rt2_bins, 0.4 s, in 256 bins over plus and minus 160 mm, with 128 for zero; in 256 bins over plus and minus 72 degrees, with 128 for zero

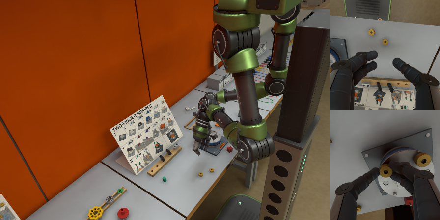R 374 -19 876, 0 0 -100, -22 -98 0, 17, tips 0 -18 146, 12 15 147, -12 17 146. L 241 199 991, 0 0 -100, 0 100 0, 27, tips 0 23 145, 12 -21 146, -12 -22 147. Base. Camera -293 983 1883, 57 -60 -56, -76 -64 -10

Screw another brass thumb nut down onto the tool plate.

0 127 128 130 128 128 218 204 128 123 129 128 134 128 128 132 129 128 128 128 128 128 128 200 128 128 128 128 128 128 128 128 128 128 128 128
